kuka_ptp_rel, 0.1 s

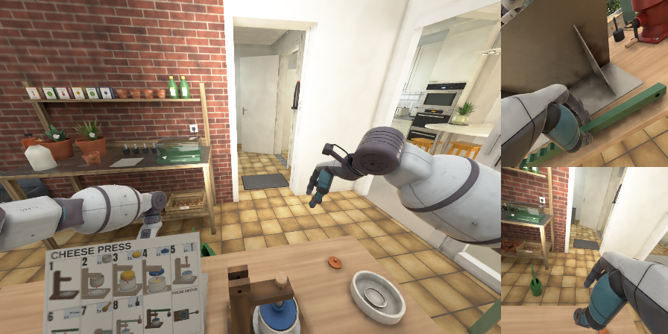R joints 70 66 -25 127 60 -87 72, 649 -308 355, 11 32 -94, 94 -35 -1, 31, tips 21 22 153, 22 93 154, 9 54 93. L joints 114 31 -121 63 122 -96 -155, 741 296 42, 0 0 -100, 100 0 0, 10, tips 21 -42 153, 34 -72 155, 9 -73 154. Torso joints 461. Base. Camera 218 -17 674, 90 -17 -41, -18 -98 0

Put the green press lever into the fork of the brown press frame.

R: PTP_REL {A1 -0.07, A2 -0.02, A3 -0.04, A4 -0.05, A5 -0.05, A6 0.05, A7 -0.02}
R: GRIP(30.7)
L: PTP_REL {A1 1.20, A2 0.06, A3 0.07, A4 0.68, A5 0.78, A6 -0.65, A7 1.05}
L: GRIP(0.0)
